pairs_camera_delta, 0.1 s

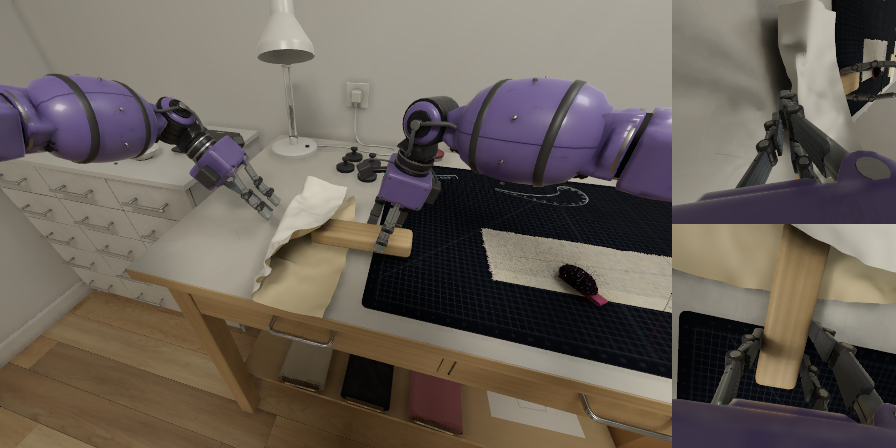R 101 20 588, -20 73 65, 26 -60 75, 59. L -159 -40 629, 65 65 39, 73 -42 -53, 4. Camera 428, 0 -78 -63

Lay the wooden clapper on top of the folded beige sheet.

R: position x=+0 y=+0 z=+0 rotation rx=-0.2 ry=+0.6 rz=-0.6 grip=-14 | L: position x=+18 y=-1 z=-7 rotation rx=+0.0 ry=-0.1 rz=+0.9 grip=+3
